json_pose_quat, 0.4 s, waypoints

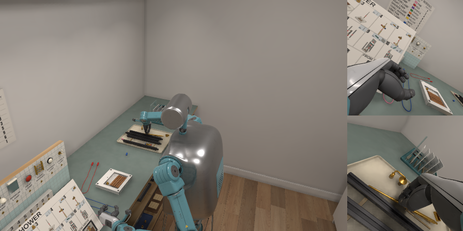R 560 -567 27, 6 2 -100, 0 -100 -2, 0, tips 16 41 123, 21 51 125, 4 50 124. L 348 303 111, 36 -89 -26, -93 -38 0, 31, tips 15 -23 125, 21 -70 125, 4 -70 125. Base. Camera -212 1084 1125, 28 -84 -46, -94 -34 6
{"right": {"position": [0.560, -0.567, 0.027], "rotation": [0.009, -1.000, 0.000, -0.029], "gripper": 0.000, "thumb": [0.016, 0.041, 0.123], "index": [0.021, 0.051, 0.125], "middle": [0.004, 0.050, 0.124]}, "left": {"position": [0.348, 0.303, 0.111], "rotation": [0.340, 0.659, -0.442, 0.504], "gripper": 0.031, "thumb": [0.015, -0.023, 0.125], "index": [0.021, -0.070, 0.125], "middle": [0.004, -0.070, 0.125]}, "base": [0.000, 0.000, 0.000]}

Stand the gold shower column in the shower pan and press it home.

{"right": {"thumb": [0.016, 0.047, 0.121], "index": [0.021, 0.046, 0.123], "middle": [0.004, 0.048, 0.124]}, "left": {"thumb": [0.016, -0.023, 0.125], "middle": [0.004, -0.069, 0.125]}}
